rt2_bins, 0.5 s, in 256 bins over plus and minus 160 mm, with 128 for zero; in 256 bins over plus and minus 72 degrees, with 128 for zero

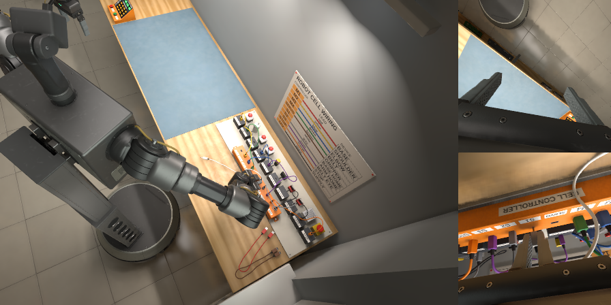R 464 -540 79, 62 -31 -72, 45 89 1, 11. L 368 436 512, 0 0 -100, 0 100 0, 110. Base. Camera -103 -585 1360, 42 18 -89, 59 -80 11

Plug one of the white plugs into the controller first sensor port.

0 128 128 114 128 128 128 255 128 128 128 128 128 128 0 128 128 128
